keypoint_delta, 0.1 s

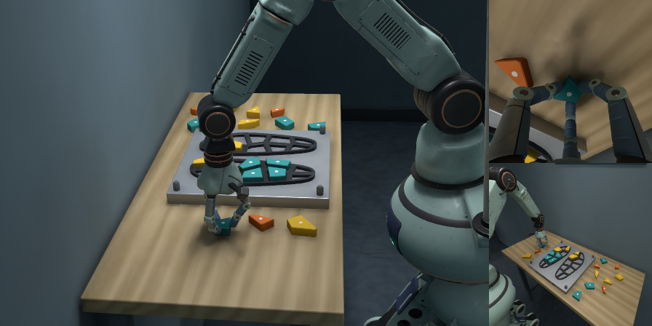R -77 759 1150, -1 100 0, -100 -1 -6, 30, tips 0 -22 146, 21 11 145, -20 12 146. Base. Camera 784, -2 47 88, 100 4 0

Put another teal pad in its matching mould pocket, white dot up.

R505490510484500501515500500t500527484i465481475m534480474 B500500500
